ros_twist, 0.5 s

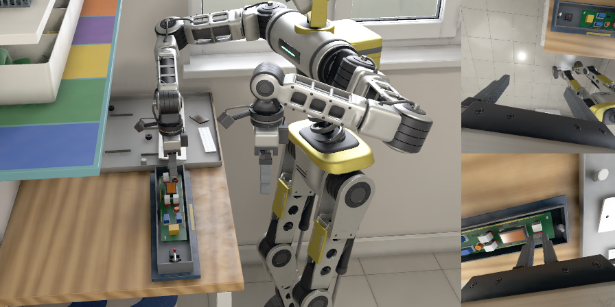R 410 -99 69, 0 0 -100, -28 -96 0, 17. L 358 380 319, 0 0 -100, -42 -91 0, 110. Base. Camera 894 1469 1075, -33 -80 -51, -92 39 -1

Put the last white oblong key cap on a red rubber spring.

right_twist: {linear: {x: -0.008, y: -0.002, z: -0.010}, angular: {x: 0.00, y: 0.00, z: 0.00}}
right_gripper: {position: 0.000}
left_twist: {linear: {x: 0.000, y: 0.000, z: 0.000}, angular: {x: 0.00, y: 0.00, z: 0.00}}
left_gripper: {position: 0.110}
cmd_vel: {linear: {x: 0.000, y: 0.000}, angular: {z: 0.000}}
